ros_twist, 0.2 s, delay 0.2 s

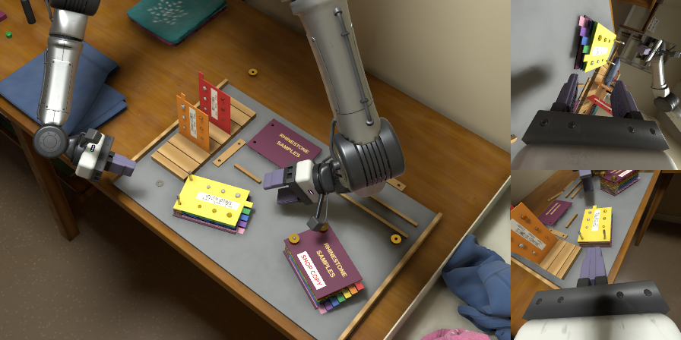R 304 26 949, -63 68 -37, 74 68 0, 0. L 73 257 918, 60 -64 -49, 36 -33 87, 54. Base. Camera 651 893 2185, -37 -45 -81, -78 63 0

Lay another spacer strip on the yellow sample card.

right_twist: {linear: {x: 0.000, y: 0.000, z: 0.000}, angular: {x: 0.00, y: 0.00, z: 0.00}}
right_gripper: {position: 0.000}
left_twist: {linear: {x: -0.291, y: -0.021, z: -0.040}, angular: {x: 0.56, y: 0.98, z: 0.54}}
left_gripper: {position: 0.031}
cmd_vel: {linear: {x: 0.000, y: 0.000}, angular: {z: 0.00}}
